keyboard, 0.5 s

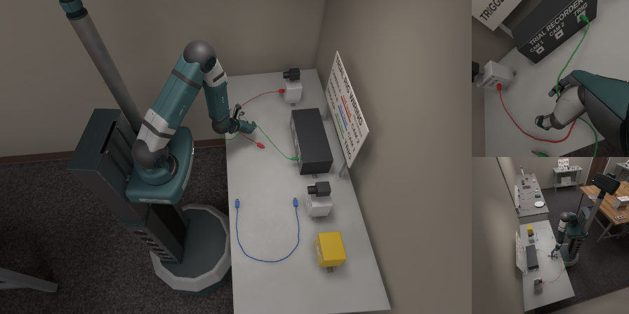R -9 1054 893, 10 40 91, 68 64 -35, 34, tips 15 13 124, 15 80 125, 6 43 74. Base. Camera 2024, -5 84 54, 100 6 0

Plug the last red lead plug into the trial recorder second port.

> a115 w66 k6 q31 l19
